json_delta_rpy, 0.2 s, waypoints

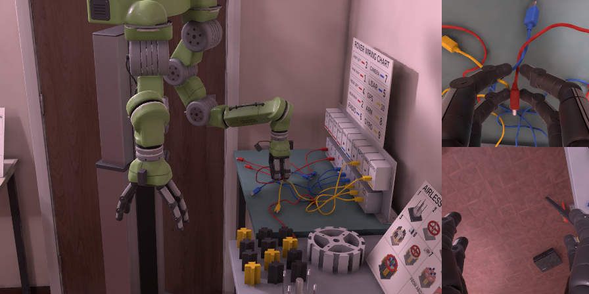R 297 -618 297, 0 0 -100, 100 7 0, 126, tips 18 -74 147, 18 74 147, -18 74 147, -18 -74 147. L 392 168 82, 3 2 -100, -51 86 0, 7, tips 18 12 146, 18 -12 146, -18 -12 147, -18 12 147. Base. Camera 847 -1629 918, -33 87 -37, 93 36 1

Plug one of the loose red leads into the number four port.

{"right": {"position": {"x": -0.3, "y": 0.2, "z": 0.2}, "rotation": {"roll": -0.1, "pitch": -0.1, "yaw": 0.0}}, "left": {"position": {"x": -0.3, "y": 2.4, "z": -2.3}, "thumb": {"thumb_x": -0.2, "thumb_y": -0.1, "thumb_z": 0.2}, "index": {"index_x": 0.0, "index_y": -0.1, "index_z": -0.1}, "middle": {"middle_x": 0.0, "middle_y": 7.6, "middle_z": -2.9}, "ring": {"ring_x": 0.0, "ring_y": -7.9, "ring_z": -2.9}}}
